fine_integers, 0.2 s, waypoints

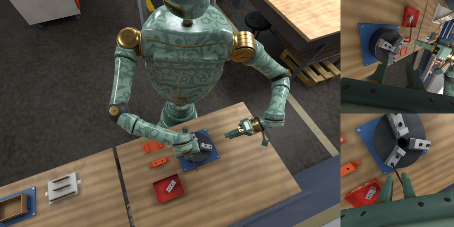R 442 55 169, -1 26 -97, -22 94 25, 21. L 352 241 224, 20 -74 -64, 17 -62 77, 42. Base. Camera 649 -25 1029, -45 -4 -89, -6 100 -1
44223,5508,16942,-3509,30731,4058,2086,35235,24118,22364,22507,3052,1353,4186,0,0,0

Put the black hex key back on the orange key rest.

45586,4500,17360,-2684,29805,8500,2086,35235,24065,22367,22520,3053,1352,4186,-1,8,3
